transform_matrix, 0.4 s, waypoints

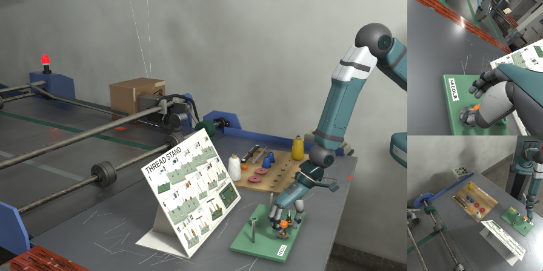R 564 79 74, 0 0 -100, 99 13 0, 37, tips 16 21 124, 24 73 125, 7 73 125. Base. Camera 1010 1162 757, -17 -93 -32, -98 18 -2
matrix: -0.127 0.992 0.001 0.564 0.992 0.127 -0.002 0.079 -0.002 0.000 -1.000 0.074; gripper: 0.037; thumb: 0.016 0.021 0.124; index: 0.024 0.073 0.125; middle: 0.007 0.073 0.125
base: 0.000 0.000 0.000

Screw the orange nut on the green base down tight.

matrix: -0.272 0.962 0.040 0.566 0.952 0.274 -0.138 0.055 -0.143 0.001 -0.990 0.070; thumb: 0.015 0.021 0.124
